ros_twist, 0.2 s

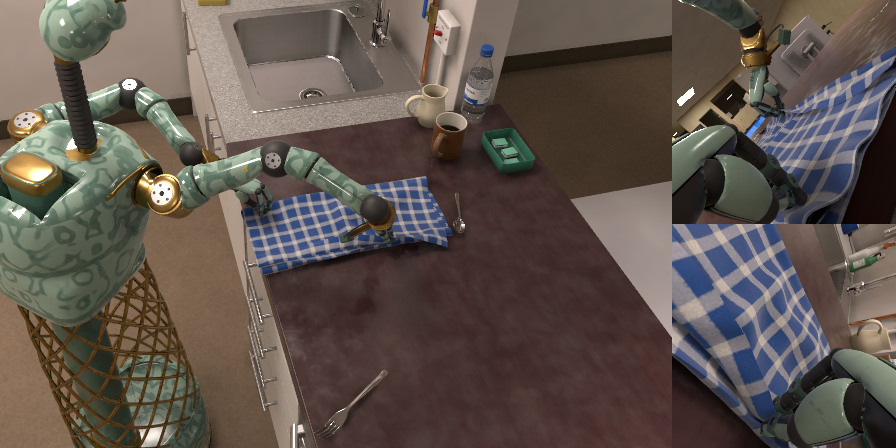R 318 -569 26, 15 -35 -93, 84 54 -7, 0, tips 13 34 105, 18 40 105, 3 40 105. L 254 -288 13, 11 -41 -91, -23 88 -42, 0, tips 11 -42 102, 17 -35 103, 4 -42 105. Camera -709 -927 1173, 63 30 -72, 48 -88 5

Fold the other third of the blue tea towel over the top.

right_twist: {linear: {x: 0.004, y: -0.014, z: 0.093}, angular: {x: 0.01, y: -0.15, z: 0.04}}
right_gripper: {position: 0.000}
right_thumb: {thumb_x: 0.000, thumb_y: 0.000, thumb_z: 0.000}
right_index: {index_x: 0.000, index_y: 0.000, index_z: 0.000}
right_middle: {middle_x: 0.000, middle_y: 0.000, middle_z: 0.000}
left_twist: {linear: {x: 0.000, y: 0.000, z: 0.000}, angular: {x: 0.00, y: 0.00, z: 0.00}}
left_gripper: {position: 0.000}
left_thumb: {thumb_x: 0.000, thumb_y: 0.000, thumb_z: 0.000}
left_index: {index_x: 0.000, index_y: 0.000, index_z: 0.000}
left_middle: {middle_x: 0.000, middle_y: 0.000, middle_z: 0.000}
